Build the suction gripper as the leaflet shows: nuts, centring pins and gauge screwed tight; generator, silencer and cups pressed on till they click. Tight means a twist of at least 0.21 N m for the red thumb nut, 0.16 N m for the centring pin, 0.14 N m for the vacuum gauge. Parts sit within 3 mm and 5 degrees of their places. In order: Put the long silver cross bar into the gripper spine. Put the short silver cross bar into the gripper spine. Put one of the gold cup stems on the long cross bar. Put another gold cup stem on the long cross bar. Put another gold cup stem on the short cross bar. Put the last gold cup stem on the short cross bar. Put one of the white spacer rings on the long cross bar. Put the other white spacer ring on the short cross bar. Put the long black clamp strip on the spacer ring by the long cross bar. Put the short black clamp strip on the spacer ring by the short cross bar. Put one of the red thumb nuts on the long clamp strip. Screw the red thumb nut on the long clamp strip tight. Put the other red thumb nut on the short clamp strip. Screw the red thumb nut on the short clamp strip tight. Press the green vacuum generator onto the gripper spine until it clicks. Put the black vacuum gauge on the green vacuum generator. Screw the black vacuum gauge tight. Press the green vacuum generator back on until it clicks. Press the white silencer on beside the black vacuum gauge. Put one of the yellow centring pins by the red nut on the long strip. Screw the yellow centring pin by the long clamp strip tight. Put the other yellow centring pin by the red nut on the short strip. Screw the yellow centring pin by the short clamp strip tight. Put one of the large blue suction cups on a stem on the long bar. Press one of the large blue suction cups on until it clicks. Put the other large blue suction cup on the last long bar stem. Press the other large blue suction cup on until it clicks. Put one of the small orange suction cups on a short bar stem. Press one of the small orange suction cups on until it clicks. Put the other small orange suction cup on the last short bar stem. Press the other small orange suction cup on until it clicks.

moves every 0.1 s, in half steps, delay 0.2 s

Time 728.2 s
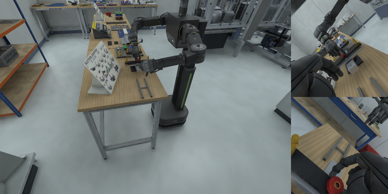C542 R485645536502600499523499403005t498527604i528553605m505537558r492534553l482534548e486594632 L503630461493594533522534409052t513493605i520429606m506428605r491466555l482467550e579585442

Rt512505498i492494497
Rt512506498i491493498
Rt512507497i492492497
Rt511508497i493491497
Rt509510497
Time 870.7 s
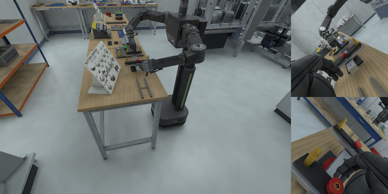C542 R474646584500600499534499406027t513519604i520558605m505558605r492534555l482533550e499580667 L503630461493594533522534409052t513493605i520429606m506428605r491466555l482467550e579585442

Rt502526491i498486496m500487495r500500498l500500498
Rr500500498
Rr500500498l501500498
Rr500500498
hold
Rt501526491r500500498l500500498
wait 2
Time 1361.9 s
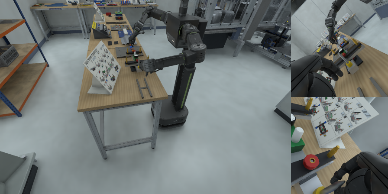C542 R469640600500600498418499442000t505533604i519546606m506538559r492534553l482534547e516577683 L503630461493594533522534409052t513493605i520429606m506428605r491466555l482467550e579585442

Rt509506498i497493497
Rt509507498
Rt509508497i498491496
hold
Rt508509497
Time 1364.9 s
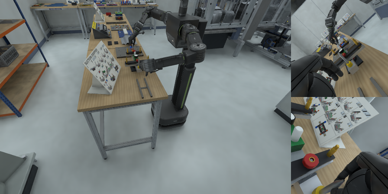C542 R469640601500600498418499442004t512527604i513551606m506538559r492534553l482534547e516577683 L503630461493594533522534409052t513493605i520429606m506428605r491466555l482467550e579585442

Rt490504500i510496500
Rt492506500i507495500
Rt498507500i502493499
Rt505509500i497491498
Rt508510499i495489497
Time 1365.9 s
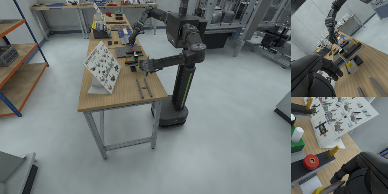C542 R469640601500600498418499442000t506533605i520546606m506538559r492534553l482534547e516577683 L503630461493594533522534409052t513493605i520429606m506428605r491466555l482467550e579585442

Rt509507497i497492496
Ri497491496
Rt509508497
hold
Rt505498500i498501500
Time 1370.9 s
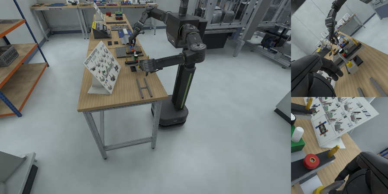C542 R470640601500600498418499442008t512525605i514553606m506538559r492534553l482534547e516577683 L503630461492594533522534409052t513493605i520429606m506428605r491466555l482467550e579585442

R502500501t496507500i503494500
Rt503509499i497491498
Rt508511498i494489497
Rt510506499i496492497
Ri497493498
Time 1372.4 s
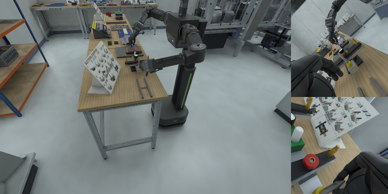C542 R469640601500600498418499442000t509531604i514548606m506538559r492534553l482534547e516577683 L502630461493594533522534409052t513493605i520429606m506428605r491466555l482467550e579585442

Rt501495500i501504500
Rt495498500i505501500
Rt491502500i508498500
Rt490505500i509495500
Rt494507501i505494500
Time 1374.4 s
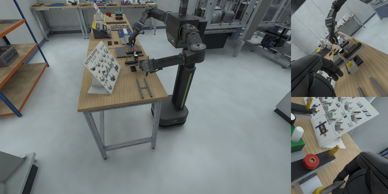C542 R469640601500600498418499442000t509531604i514548606m506538559r492534553l482534547e516577683 L503630461493594533522534409052t513493605i520429606m506428605r491466555l482467550e579585442

Rt498496500i503503500
Rt492501500i507500500
Rt490504500i510496500
Rt492506500i507495500
Rt498507499i502493499
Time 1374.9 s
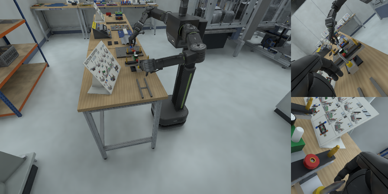C542 R470640601500600498418499442007t508525605i518552606m506538559r492534553l482534547e516577683 L503630461493594533522534409052t513493605i520429606m506428605r491466555l482467550e579585442

Rt505509499i497491498
Rt508510498i495489497
Rt509506500i496492498
Ri497493498
Rt508505499
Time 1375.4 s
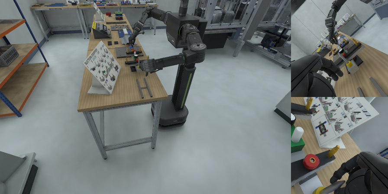C542 R469640600500600498418499442000t505533604i520545606m506538559r492534553l482534547e516577683 L503630461493594533522534409052t513493605i520429606m506428605r491466555l482467550e579585442

Ri497493497
Rt507505498
hold
Rt507505498i498493497
hold
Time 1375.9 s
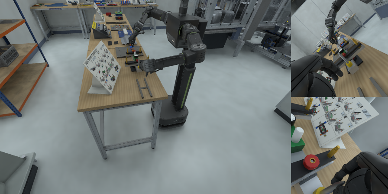C542 R469640600500600498418499442000t508534604i518546606m506538559r492534553l482534547e516577683 L503630461493594533522534409052t513493605i520429606m506428605r491466555l482467550e579585442

hold
Rt500496501i499501500
Rt499494501i501504500
Rt498493501i501505500
Rt498496500i503503500
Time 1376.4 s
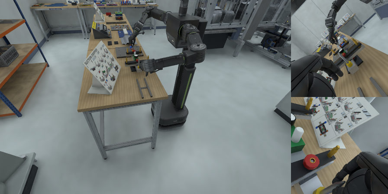C542 R469640600500600498418499442000t509532604i516548606m506538559r492534553l482534547e516577683 L503630461493594533522534409052t513493605i520429606m506428605r491466555l482467550e579585442

Rt496499500i504500500
Rt494502500i505497500
Rt495504500i505496500
Rt498505499i502495499
Rt504507499i498493498
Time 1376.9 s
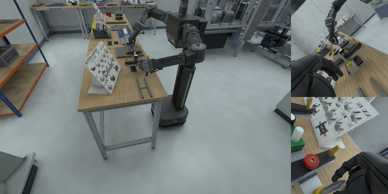C542 R469640601500600498418499442004t503527605i522550606m506538559r492534553l482534547e516577683 L503630461493594533522534409052t513493605i520429606m506428605r491466555l482467550e579585442

Rt508509498i495490497
Rt509509498i495490497
Rt508505500i496493498
Ri497494498
hold
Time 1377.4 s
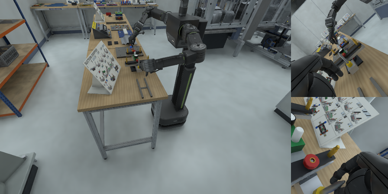C542 R469640600500600498418499442000t505533604i521545606m506538559r492534553l482534547e516577683 L503630461493594533522534409052t513493605i520429606m506428605r491466555l482467550e579585442

Rt508505499
hold
Ri498493497
hold
hold
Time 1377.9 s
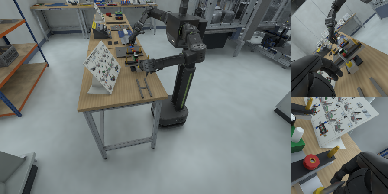C542 R469640600500600498418499442000t506533605i520546606m506538559r492534553l482534547e516577683 L503630461493594533522534409052t513493605i520429606m506428605r491466555l482467550e579585442

hold
Rt499498500i501502500
Rt497496500i502504500
hold
Ri503501500
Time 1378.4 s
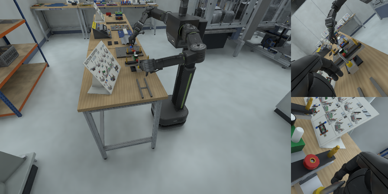C542 R469640600500600498418499442000t505531604i520547606m506538559r492534553l482534547e516577683 L503630461493594533522534409052t513493605i520429606m506428605r491466555l482467550e579585442

Rt498500500
Rt498501500i503498500
Rt499503500i501497500
Rt503505500i498495499
Rt507508499i495491498
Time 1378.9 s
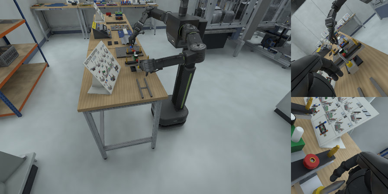C542 R469640601500600498418499442001t501530605i524548606m506538559r492534553l482534547e516577683 L503630461493594533522534409052t513493605i520429606m506428605r491466555l482467550e579585442

Rt509509499i494490497
Rt509505500i496493498
hold
Ri498495498
hold
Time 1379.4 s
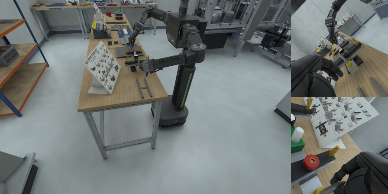C542 R469640600500600498418499442000t507535605i520545606m506538559r492534553l482534547e516577683 L503630461493594533522534409052t513493605i520429606m506428605r491466555l482467550e579585442

Rt506502499
hold
hold
hold
hold
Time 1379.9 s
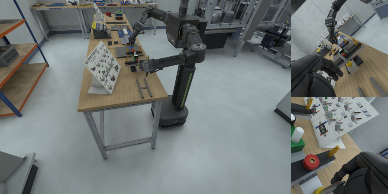C542 R469640600500600498418499442000t507535604i519546606m506538559r492534553l482534547e516577683 L503630461493594533522534409052t513493605i520429606m506428605r491466555l482467550e579585442

Rt503505499i499493497
Rt499500500i501497499
Rt495495501i504502500
Rt495494501i503503500
Rt498493500i500505500
Rt504494500i496505500
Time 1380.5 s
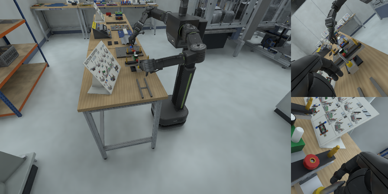C542 R469640601500600498418499442000t504531605i522547606m506538559r492534553l482534547e516577683 L503630461493594533522534409052t513493605i520429606m506428605r491466555l482467550e579585442

Rt508495500i492505500
Rt501500500i499500500
Rt500501500i499500500m500500501
Rt504499500i496502500m500499504r500500502l500500501
hold
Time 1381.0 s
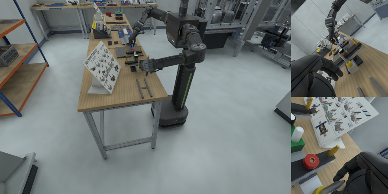C542 R469640601500600498418499442005t507527605i518551606m506538559r492534553l482534547e516577683 L503630461493594533522534409052t513493605i520429606m506428605r491466555l482467550e579585442

Rl500499503
Ri498500499
Rt501507500i501493500
Rt500506500i500493500
Rt500506500
Rt500503499i500494499
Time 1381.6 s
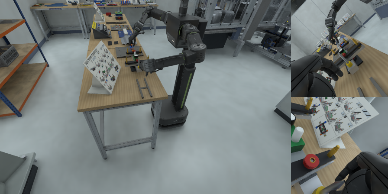C542 R469640601500600498418499442004t512527605i513551606m506537562r492534555l482533550e516577683 L503630461493594533522534409052t513493605i520429606m506428605r491466555l482467550e579585442

Rt501507498i501492498m499500499l500500499
Rt501512496i502488496m500500497r500500497l500500498
hold
Rt501513496i502488496m500500497l501500498
Rm500500497r499500498l501501498
Rr499500498
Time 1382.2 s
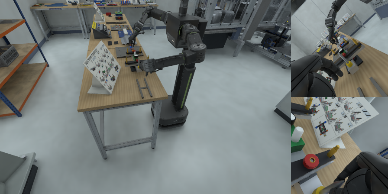C542 R469640601500600498418499442001t512529605i513548606m505537559r492534552l483533547e516577683 L503630461493594533522534409052t513493605i520429606m506428605r491466555l482467550e579585442

hold
Rm500500497r500500498l500500498
hold
hold
Rm500500498r500501498l500500498
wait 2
Rm500501499r500501499l500501499
hold
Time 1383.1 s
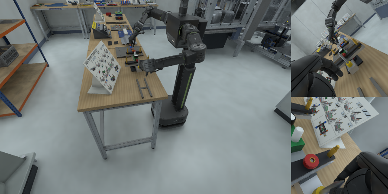C542 R469640601500600498418499442001t512529605i513548606m506538553r492536547l482535543e516577683 L503630461493594533522534409052t513493605i520429606m506428605r491466555l482467550e579585442

hold
Rt501504499i501496499m500499501r500499501l500499501
Rt500496500i500504500m500499502r500499502l500499502
Rt499495500i501505500m500499503r500499503
Rt495497500i504503500m500500503l501500502
Rt492501500i508499500r500500502
Rt490504500i509496500m500500502
Rt494506500i506495500r500500501l500499501
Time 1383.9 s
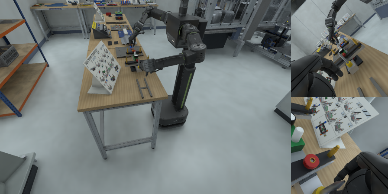C542 R469640601500600498418499442007t508525605i517552606m506537557r492535550l482534546e516577683 L503630461493594533522534409052t513493605i520429606m506428605r491466555l482467550e579585442

Rt500507500i501493499r500500501
Rt506510499i496490498m500500501
Rt509511498i494489497r500500501l500500501
Rt509506499i496492498
Ri497493497
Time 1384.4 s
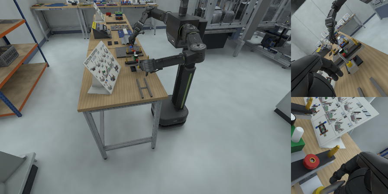C542 R469640601500600498418499442000t505533605i521545607m506537558r492535552l482533547e516577683 L503630461493594533522534409052t513493605i520429606m506428605r491466555l482467550e579585442

Ri498493497
Rt508505498i497493497m500500501
Rr500500501
Rt509506498i497493497
Rt509507498i497493497
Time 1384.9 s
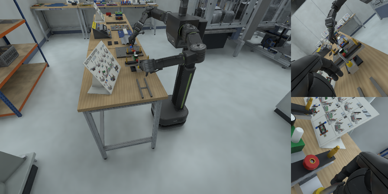C542 R469640600500600498418499442000t507533605i518545606m506537559r492535552l482533547e516577683 L503631461493594533522534409052t513493605i520429606m506428605r491466555l482467550e579585442

hold
Rt509509497
Rt505497500i498504500
Rt505495500i499507500
Rt504494500i499507500
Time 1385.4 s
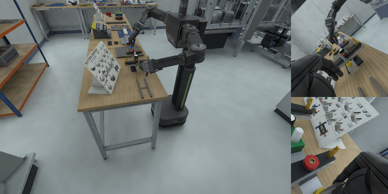C542 R469640600500600498418499442000t509530605i514546606m506537559r492535553l482533547e516577683 L502631461493594533522534409052t513493605i520429606m506428605r491466555l482467550e579585442

Rt499496500i502505500
Rt493500500i506502499
Rt490503500i509499499
Rt491505500i509497499
Rt497507500i504495499
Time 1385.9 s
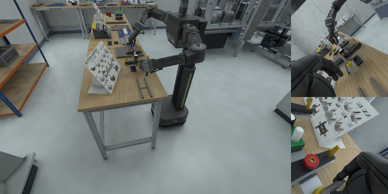C542 R469640601500600498418499442005t507526605i519550607m506537559r492535553l482533547e516577683 L503630461493594533522534409052t513493605i520429606m506428605r491466555l482467550e579585442

Rt504509500i498492499
Rt508511499i494489497
Rt510507500i495492498
Rt508505499
Rl500500501
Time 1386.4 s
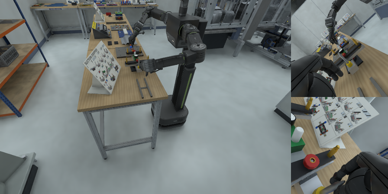C542 R469640600500600498418499442000t505533605i520546607m506537559r492535553l482533547e516577683 L503630461493594533522534409052t513493605i520429606m506428605r491466555l482467550e579585442

Rt508506498i497492497
Rt509507498
Rt509507497i496492496
Rt509508497
Rt509509497
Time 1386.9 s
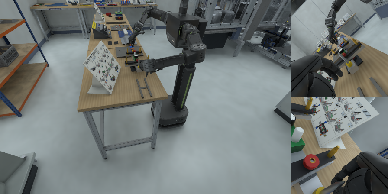C542 R469640600500600498418499442000t507532605i517547607m506537559r492535553l482533548e516577683 L503630461493594533522534409052t513493605i520429606m506428605r491466555l482467550e579585442

Ri500490497
Rt505509497
Rt504504499i500495499
Rt504496500i500502500
Rt503493501i499505500
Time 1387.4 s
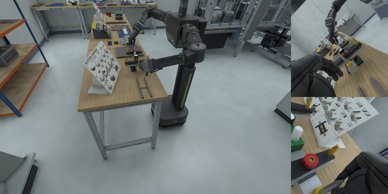C542 R469640601500600498418499442000t510531605i513548606m506537559r492535553l482533548e516577683 L502630462493594533522534409052t513493605i520429606m506428605r491466555l482467550e579585442

hold
Rt501497500i500503500
hold
hold
hold
Ri500502499m500500502r500500501l500500501
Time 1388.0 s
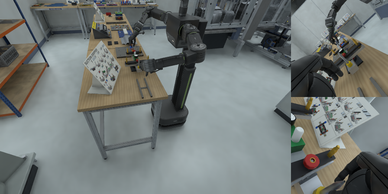C542 R469640601500600498418499442007t513524605i513553606m506537560r492535553l482533548e516577683 L503630461493594533522534409052t513493605i520429606m506428605r491466555l482467550e579585442

Rr500499502
Rl501500502
Rt500499500m500500501
Rt500494500i500507500
Rt500489500i500511500
hold
